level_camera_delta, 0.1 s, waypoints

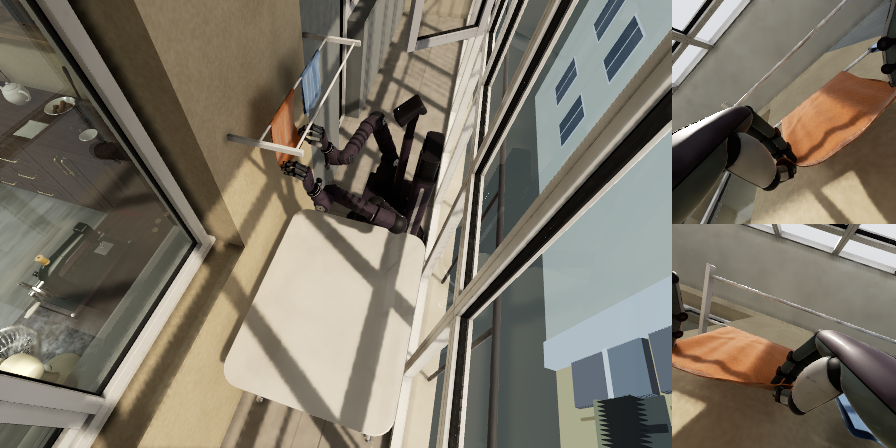R -160 1009 1182, -91 -41 -9, 41 -90 -10, 0, tips 13 37 139, 21 45 142, 3 47 141, -13 42 136, -27 44 121. L -215 1017 997, -90 -38 23, -36 93 10, 0, tips 14 -35 140, 21 -47 143, 4 -45 140, -13 -42 136, -27 -44 121. Camera 2304, 0 83 56, 100 0 0

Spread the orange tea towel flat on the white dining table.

R514529492498488471500t503517494i499488494m500495497 L512526491498485476500t503481493i498514494m500504498r500500500
